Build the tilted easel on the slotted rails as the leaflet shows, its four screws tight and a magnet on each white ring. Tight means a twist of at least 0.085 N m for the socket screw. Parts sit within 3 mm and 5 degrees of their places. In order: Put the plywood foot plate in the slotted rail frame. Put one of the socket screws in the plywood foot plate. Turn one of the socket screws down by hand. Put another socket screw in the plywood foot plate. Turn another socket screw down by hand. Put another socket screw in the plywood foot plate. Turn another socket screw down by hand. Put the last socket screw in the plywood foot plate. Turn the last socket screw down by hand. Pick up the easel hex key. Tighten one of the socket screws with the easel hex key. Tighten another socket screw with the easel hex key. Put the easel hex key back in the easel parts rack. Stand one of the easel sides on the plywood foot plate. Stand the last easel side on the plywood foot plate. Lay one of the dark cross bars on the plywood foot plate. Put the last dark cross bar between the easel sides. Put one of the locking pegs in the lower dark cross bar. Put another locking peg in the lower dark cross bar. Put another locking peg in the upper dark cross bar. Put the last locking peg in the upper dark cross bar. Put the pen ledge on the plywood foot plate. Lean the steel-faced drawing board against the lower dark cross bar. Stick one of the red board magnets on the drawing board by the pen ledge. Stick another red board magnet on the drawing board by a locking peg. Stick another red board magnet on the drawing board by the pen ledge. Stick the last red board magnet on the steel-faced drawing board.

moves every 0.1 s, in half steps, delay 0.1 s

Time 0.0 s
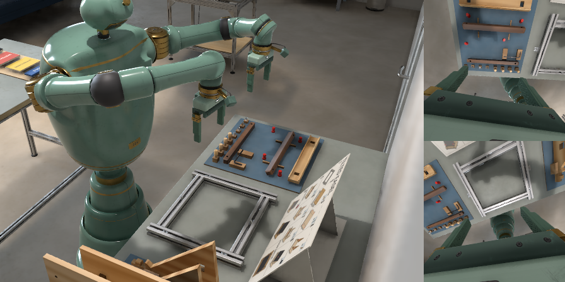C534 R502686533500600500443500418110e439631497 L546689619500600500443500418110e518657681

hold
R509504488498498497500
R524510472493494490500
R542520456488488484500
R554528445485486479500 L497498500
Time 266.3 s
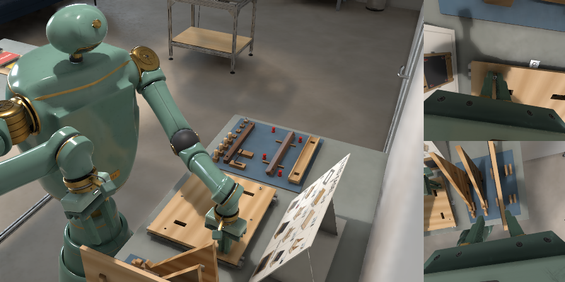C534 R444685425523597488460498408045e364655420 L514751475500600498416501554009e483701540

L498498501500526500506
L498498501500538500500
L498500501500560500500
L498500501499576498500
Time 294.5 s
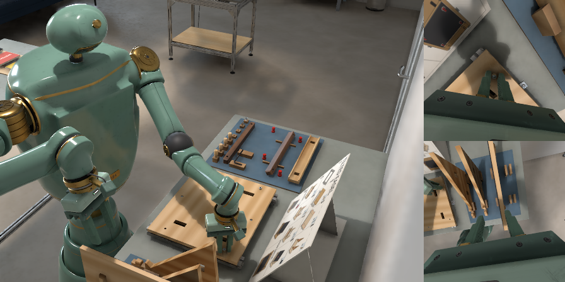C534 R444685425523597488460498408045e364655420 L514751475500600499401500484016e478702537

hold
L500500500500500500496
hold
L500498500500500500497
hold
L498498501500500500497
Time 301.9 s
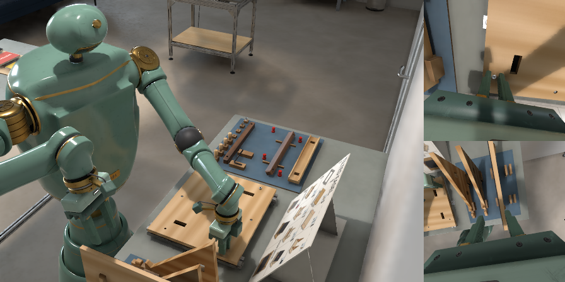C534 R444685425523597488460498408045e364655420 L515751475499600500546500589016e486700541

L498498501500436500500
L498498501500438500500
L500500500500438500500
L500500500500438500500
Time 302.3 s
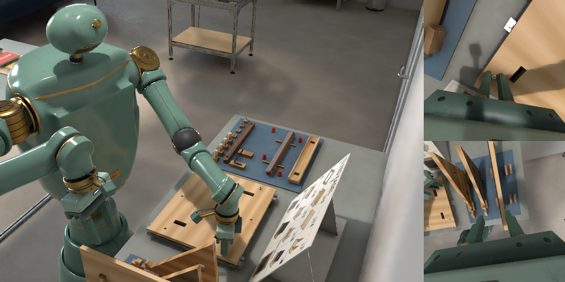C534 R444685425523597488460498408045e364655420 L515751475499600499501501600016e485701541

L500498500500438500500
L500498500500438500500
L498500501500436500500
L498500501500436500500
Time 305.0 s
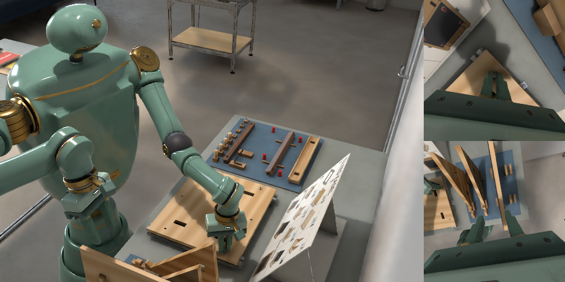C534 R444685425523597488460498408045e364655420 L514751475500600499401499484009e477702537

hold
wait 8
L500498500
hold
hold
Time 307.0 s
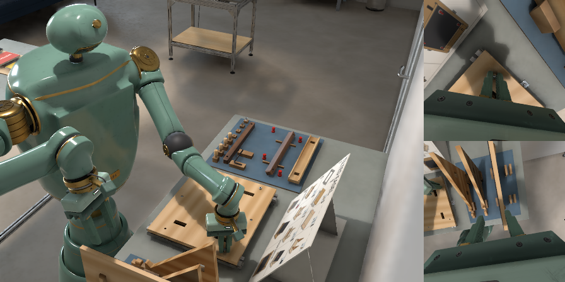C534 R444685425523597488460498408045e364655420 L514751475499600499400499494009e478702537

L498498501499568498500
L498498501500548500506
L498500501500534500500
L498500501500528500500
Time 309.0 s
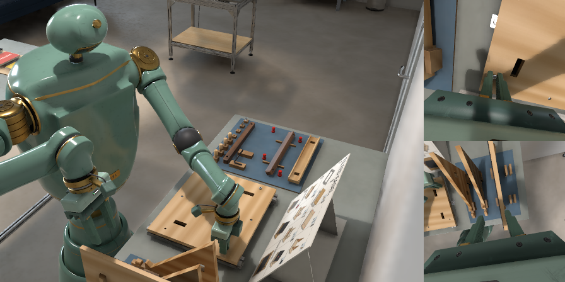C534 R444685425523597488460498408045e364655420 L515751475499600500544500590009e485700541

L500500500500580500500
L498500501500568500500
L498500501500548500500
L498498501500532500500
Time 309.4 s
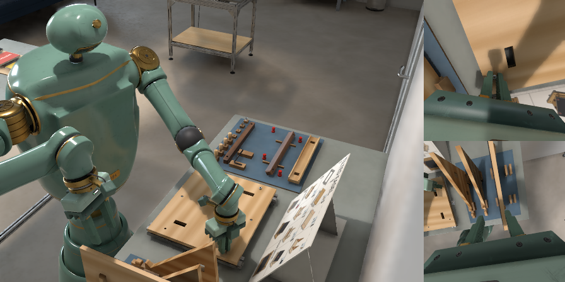C534 R444685425523597488460498408045e364655420 L515751475500600500583500556009e487700542

L500498500500528500500
L500498500500528500500
L500498500500526500500
L500498500500526500500
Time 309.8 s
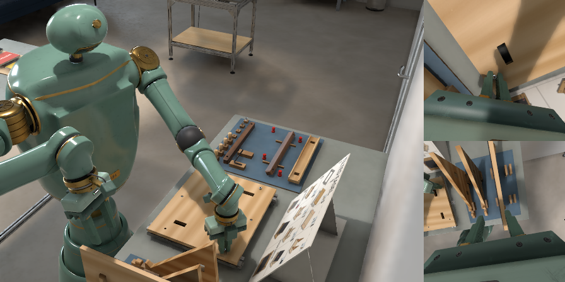C534 R444685425523597488460498408045e364655420 L515751475500600500593500537009e488699542

L498498501500526500500
L498498501500528500500
L498498501500522500500
hold
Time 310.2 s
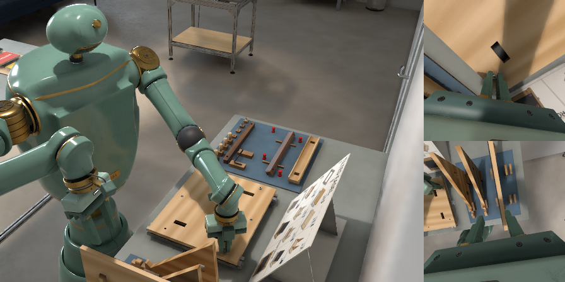C534 R444685425523597488460498408045e364655420 L515751475500600500598500518009e488699542

hold
hold
L500498500500500500514e493504498
L500500500500500500507
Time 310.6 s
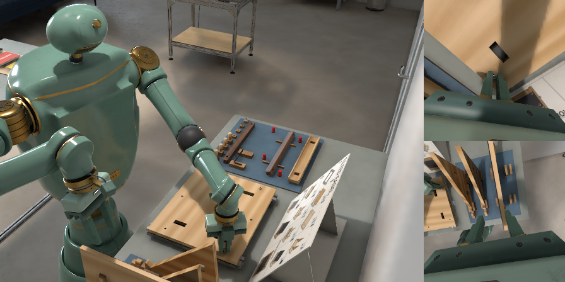C534 R444685425523597488460498408045e364655420 L515751475500600500599500516009e488699542

hold
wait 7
L498498501
hold
hold
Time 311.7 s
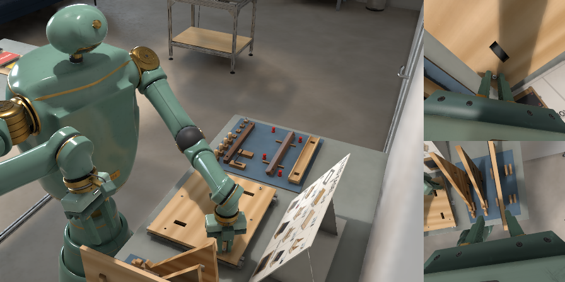C534 R444685425523597488460498408045e364655420 L515751474500600500599500516016e487699542

hold
L500490500500500500508
L500480500
L500474500
L501476502
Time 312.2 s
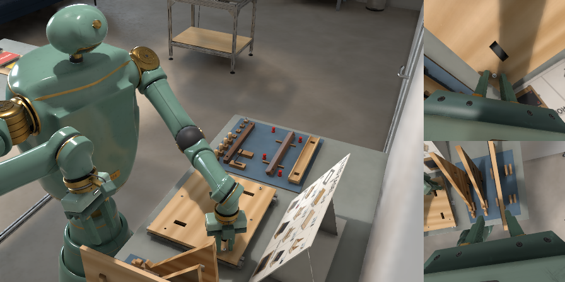C534 R444685425523597488460498408045e364655420 L515749474500600500599500516024e487699542

L501476502
L498478501
L498484501
hold
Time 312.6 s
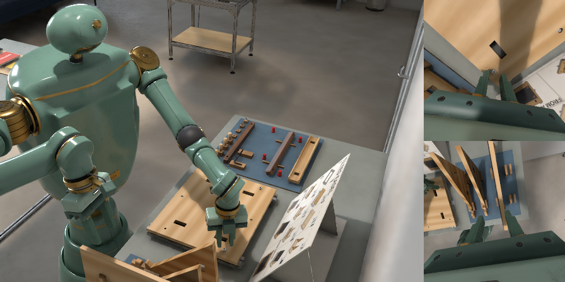C534 R444685425523597488460498408045e364655420 L515744474500600500599500516024e488698541

hold
hold
L501498522500486500500
L503496545500470500500
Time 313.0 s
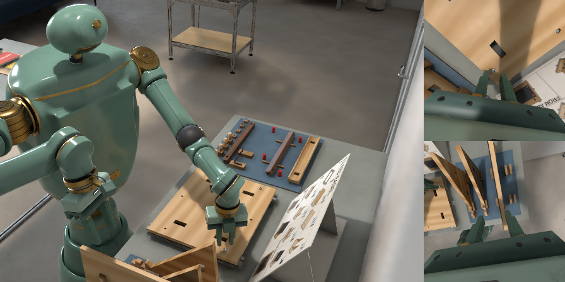C534 R444685425523597488460498408045e364655420 L515743475500600500599500517024e488698541

L507496570500456500500
L510494584500448500500
L511494592500442500500e517544577
L511492592500442500500e548518594
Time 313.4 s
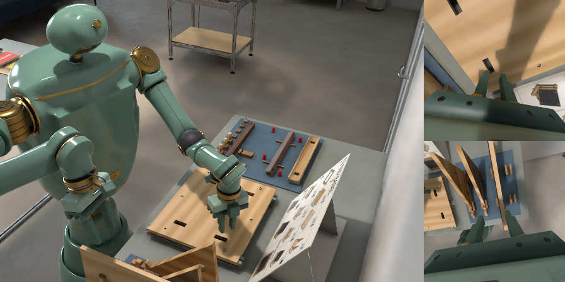C534 R444685425523597488460498408045e364655420 L517743487500600500590500543024e488708551

L511494592501442502500e561500602
L511494592502442503500
L511492592502442503500
L510488590502442503500
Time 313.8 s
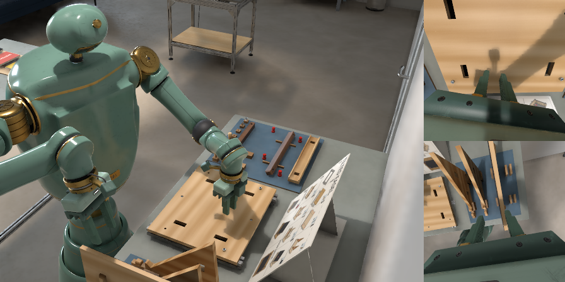C534 R444685425523597488460498408045e364655421 L519741506501600499564500577024e498711572

L510490590501442504500
L511492592500442503500
L511492592501444502500e514482592
L508492591501442502500
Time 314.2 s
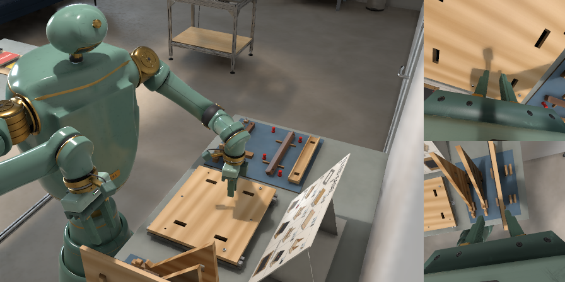C534 R444685425523597488460498408045e364655420 L522739528500600499522501597024e505707592

L510496590501442502500
L510500590501442502500
L511502589501442502500e487478587
L511500589501442502500
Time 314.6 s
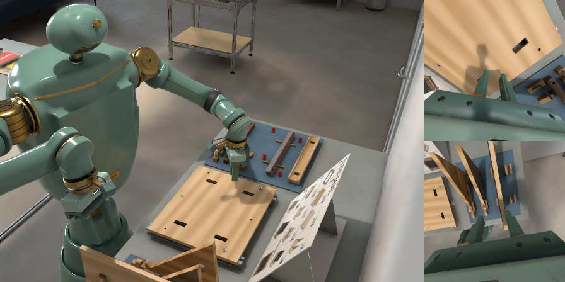C534 R444685425523597488460498408045e364655420 L524738547500600499480501598024e506703612

L510498590501442502500
L511498592501444502500
L511502592501444502500e472458580
L511504589501444502500
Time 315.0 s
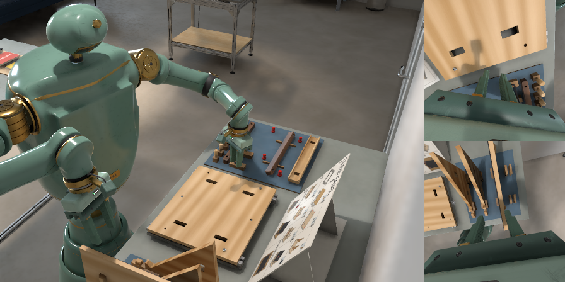C534 R444685425523597488460498408045e364655421 L527738566500600499441501581024e502695631

L510502590500442500500
L509500593500442500500e466430572
L508498588501444502500e461450559
L509498583501446502500e453486545
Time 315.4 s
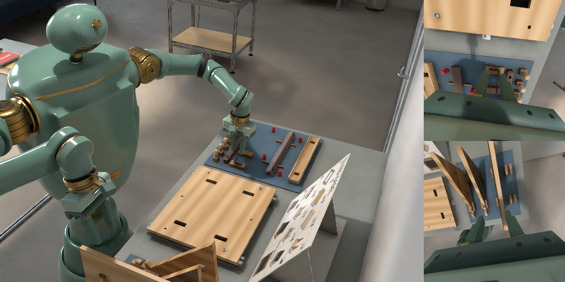C534 R444685425523597488460498408045e364655420 L529739585500600498413501549024e495683647

L509500586501446502500
L507502590503444500500
L507500590503442500500
L507500590503442500500
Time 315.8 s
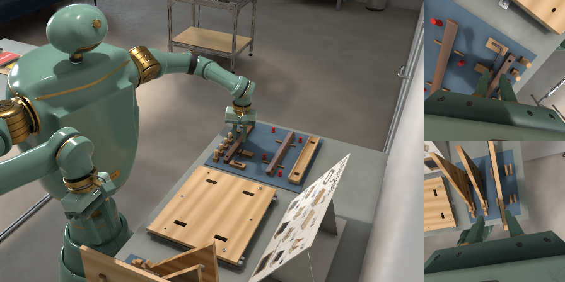C534 R444685425523597488460498408045e364655420 L531738602500600498401501511024e483684655

L508500591501442502500
L511500592501442502500
L511502592501442502500
L509502593503442500500e468512507
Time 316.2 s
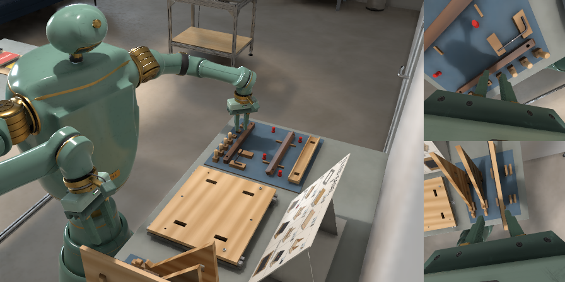C534 R444685425523597488460498408045e364655421 L534738621501600498405500468024e473687660

L508502594503442500500
L505502594501444502500
L506504592501444502500
L508504591501444502500
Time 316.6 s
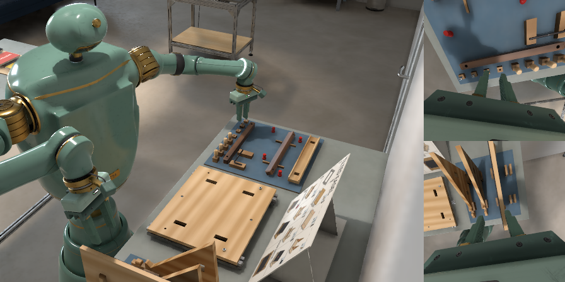C534 R444685425523597488460498408045e364655421 L536738641501600499427500432024e467688661

L509506583501446502500
L508512571501450502500
L503534545501470502500
L499554518e498532487
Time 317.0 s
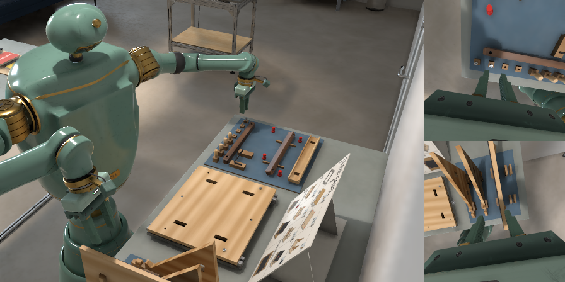C534 R444685425523597488460498408045e364655421 L539739657500600499457499410024e467687662

L495552504
L497538500
L497520500
hold
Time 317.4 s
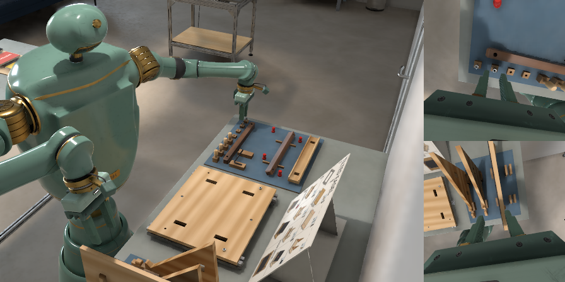C534 R444685425523597488460498408045e364655421 L538749658500600500458500409024e466692660

hold
hold
L500508500
L500518500500498497500
L499522498
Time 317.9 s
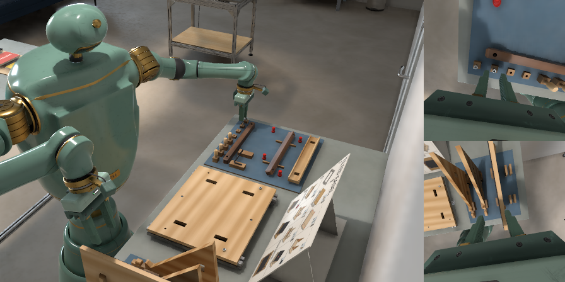C534 R444685425523597488460498408045e364655421 L538750658500600500458500409024e466693659

L499520498
L500520500
L500520500
L500512500
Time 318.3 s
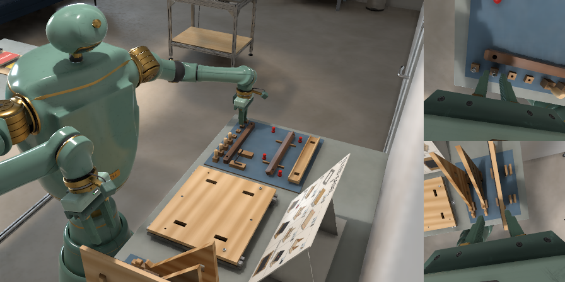C534 R444685425523597488460498408045e364655421 L538754658501600500459500409024e466695658

L500504500
hold
hold
L500500500500500500495
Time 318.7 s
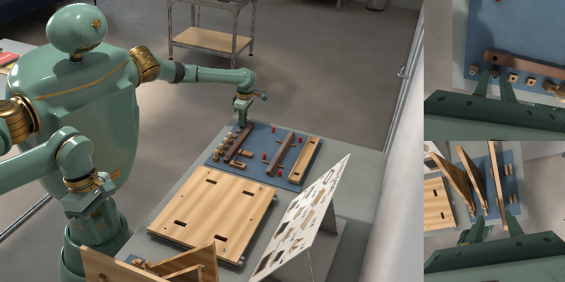C534 R444685425523597488460498408045e364655421 L538756658501600500459500409024e466696658

hold
L500498500500500500495
hold
L500500500500500500495
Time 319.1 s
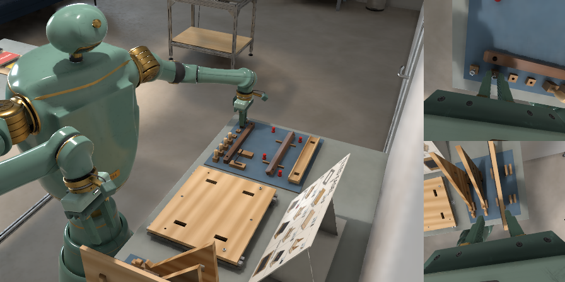C534 R444685425523597488460498408045e364655421 L538756658501600500459500409014e466696658

hold
L498500501500500500497
hold
hold
hold
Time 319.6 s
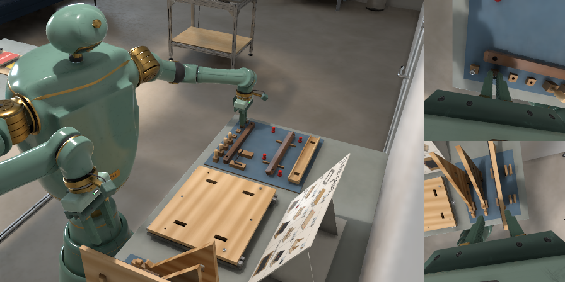C534 R444685425523597488460498408045e364655421 L538756658501600500459500409008e466696658

Le501512494
Le500530483
Le503542473
Le503544468
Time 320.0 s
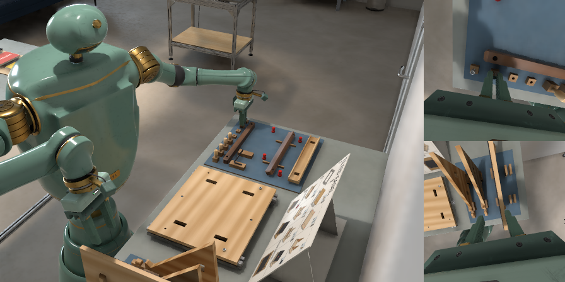C534 R444685425523597488460498408045e364655420 L538756658501600500459500409008e466699656

L500498500e505540469
L500490500
L502482499
L502468496
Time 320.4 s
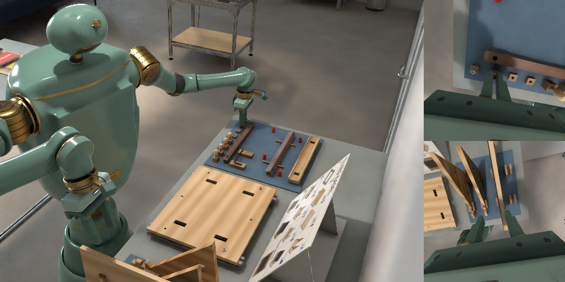C534 R444685425523597488460498408045e364655420 L538755658501600500459500409008e466706651

L503456490
L503438478
L503428463e510466520
L500432453
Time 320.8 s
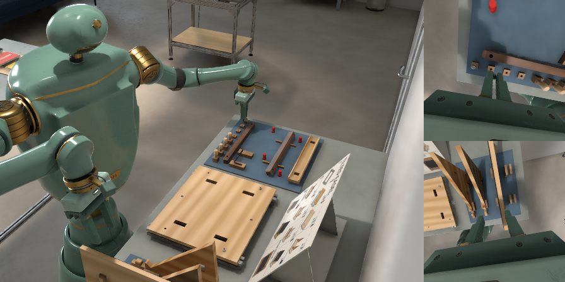C534 R444685425523597488460498408045e364655420 L539744654502600500459501409008e467702654

L494446445498504501500
L483470433500506503500
L471492424500508503500
L467500415498508501500e492498503
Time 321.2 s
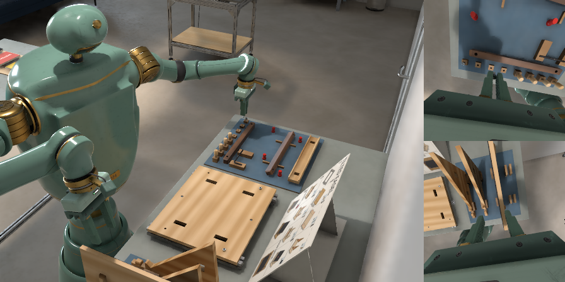C534 R444685425523597488460498408045e364655420 L537735642501600501456501410008e468695658

L466500413497508500500
L467500412498508501500
L468500414498508501500
L470500415498508501500e519490498
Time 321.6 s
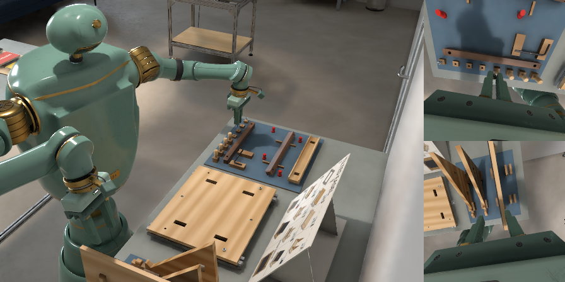C534 R444685425523597488460498408045e364655420 L530735624501600501451501413008e467694659

L468500417498508501500
L468500417498508501500
L467500415498508501500
L466500413498508501500e546480488
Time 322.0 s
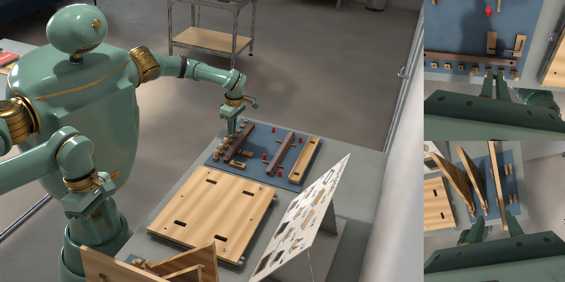C534 R444685425523597488460498408045e364655420 L523735606501600501446501416008e473690658

L466500411498508501500
L466500411497510500500
L465500416497510500500e565466470
L467498422498508501500e560478463
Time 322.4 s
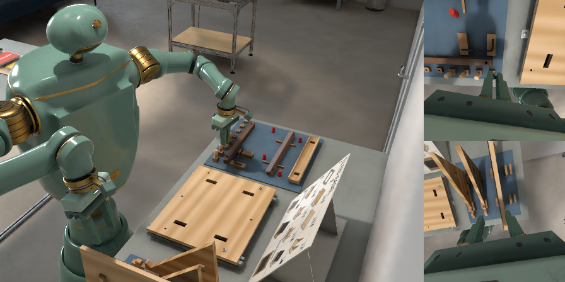C534 R444685425523597488460498408045e364655420 L516736588501600501440501420008e485683655

L469498428498506501500e548510454
L470498425497506502500
L467500415496508501500
L467498412497508500500e536568418
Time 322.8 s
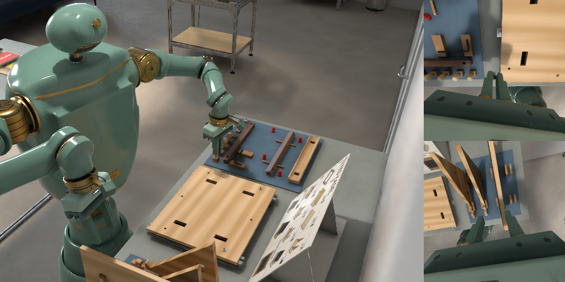C534 R444685425523597488460498408045e364655421 L509735572500600501437500423008e496684645

L467498415500508500500
L465502419500508500500
L462504421500508500500e522540416
L458508424498508501500
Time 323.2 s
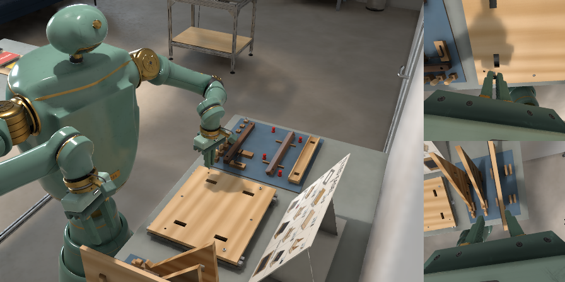C534 R444685425523597488460498408045e364655420 L501736554501600501432501427008e504696627

L460510423498508501500
L459510421497508500500
L459508421497508500500
L456508421498508501500
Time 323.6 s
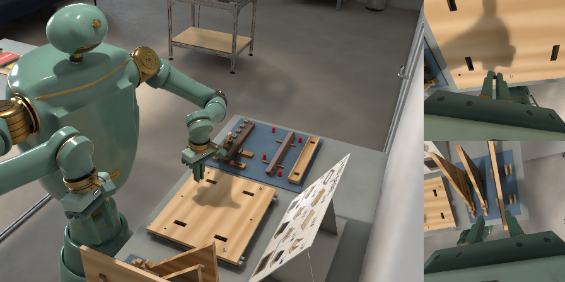C534 R444685425523597488460498408045e364655421 L493738538500600500428500431008e507702608

L453508420500510500500
L454508422500508500500
L454508422498508501500
L456508421498508501500e488500417
